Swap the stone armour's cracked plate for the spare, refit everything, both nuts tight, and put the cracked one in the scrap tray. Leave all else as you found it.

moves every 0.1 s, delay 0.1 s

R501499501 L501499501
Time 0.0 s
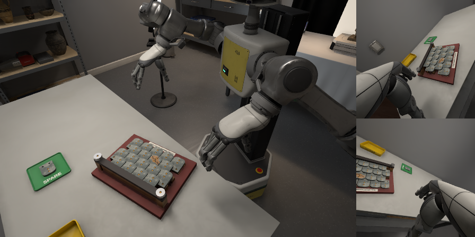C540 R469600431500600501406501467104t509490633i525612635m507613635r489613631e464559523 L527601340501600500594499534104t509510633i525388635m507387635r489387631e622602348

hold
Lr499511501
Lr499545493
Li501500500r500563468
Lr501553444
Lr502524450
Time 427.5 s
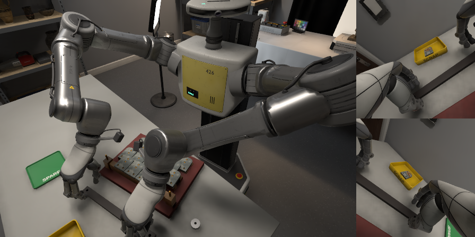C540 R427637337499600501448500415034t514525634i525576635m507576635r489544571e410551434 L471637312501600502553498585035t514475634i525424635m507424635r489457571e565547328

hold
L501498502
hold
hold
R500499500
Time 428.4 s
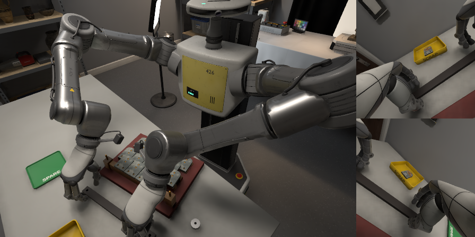C540 R426637337499600501447500415034t514525634i525576635m507576635r489544571e410551434 L471637312501600502553498585035t514475634i525424635m507424635r489457571e566547328

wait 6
R501502501501500500500 L500502500
R501506501501501499500 L499506498499500500500
R501508501 L499508496
R500508502 L499507496
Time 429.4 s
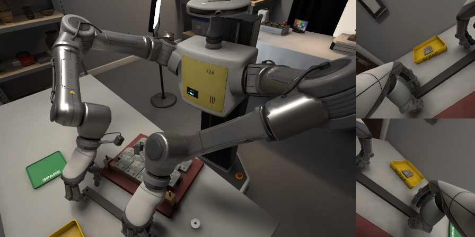C540 R427639337500600502447501415034t514525634i525576635m507576635r489544571e410552433 L470639311501600501553499585035t514475634i525424635m507424635r489457571e565549328

R500506502 L499506498
R500505501 L500504500
R501504501 L500503501
R501504501 L500503501
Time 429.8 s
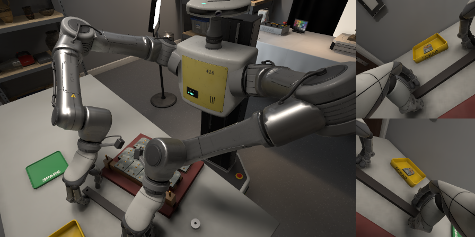C540 R426642337500600502447501415034t514525634i525576635m507576635r489544571e409553433 L470641310501600501553499585035t514475634i525424635m507424635r489457571e564550327

L500502502
hold
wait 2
Rt500503500i500497500m500497500 Lt501496500i500503500m500503500
Rt501506500i500493500m500494500 Lt501492500i500507500m500507500
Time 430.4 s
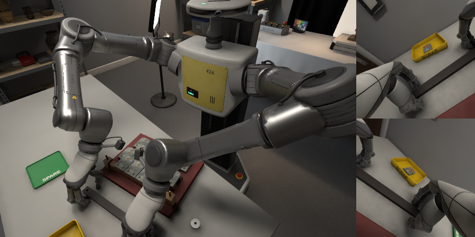C540 R427642337500600501447501415034t514526634i525576635m507575635r489544571e409554432 L470642310501600501553499585034t514475634i525424635m507425635r489457571e564551327

Rt501509500i500490500m500491500 Lt502489500i500510500m500510500
Rt501509501i500495500m500496501 Lt501494500i500505500m500505500
Rt500503500i500495499m500496500 L500500500t501495500i500505500m500505500
Rt500500499i500498499m500499499 Lt500496498i500501499m500502499
